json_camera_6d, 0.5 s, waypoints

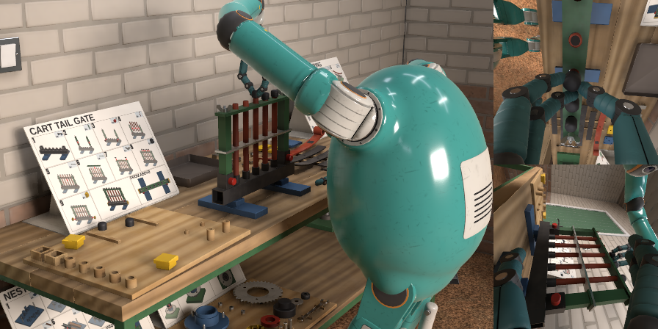R 235 -16 2076, -75 -3 -66, 28 -92 -28, 126, tips 0 -75 146, 12 74 147, -12 74 147. L 25 -208 2000, 6 96 26, -82 -10 57, 5, tips 0 11 144, 12 -20 147, -12 -3 145. Base. Camera 1523, -1 -96 -28
{"right": {"position": [0.235, -0.016, 2.076], "rotation": [0.596, 0.393, -0.700, 0.276, -0.919, -0.281], "gripper": 0.126, "thumb": [0.000, -0.075, 0.146], "index": [0.012, 0.074, 0.147], "middle": [-0.012, 0.074, 0.147]}, "left": {"position": [0.025, -0.208, 2.000], "rotation": [-0.575, 0.246, -0.780, -0.816, -0.103, 0.569], "gripper": 0.005, "thumb": [0.000, 0.011, 0.144], "index": [0.012, -0.020, 0.147], "middle": [-0.012, -0.003, 0.145]}, "base": [0.000, 0.000, 0.000]}

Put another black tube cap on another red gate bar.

{"right": {"position": [0.235, -0.016, 2.076], "rotation": [0.596, 0.395, -0.699, 0.277, -0.918, -0.283], "gripper": 0.126, "thumb": [0.000, -0.075, 0.146], "index": [0.012, 0.074, 0.147], "middle": [-0.012, 0.074, 0.147]}, "left": {"position": [0.024, -0.204, 2.002], "rotation": [-0.575, 0.245, -0.781, -0.816, -0.107, 0.568], "gripper": 0.000, "thumb": [0.000, 0.001, 0.140], "index": [0.012, -0.003, 0.140], "middle": [-0.012, -0.005, 0.146]}, "base": [0.000, 0.000, 0.000]}
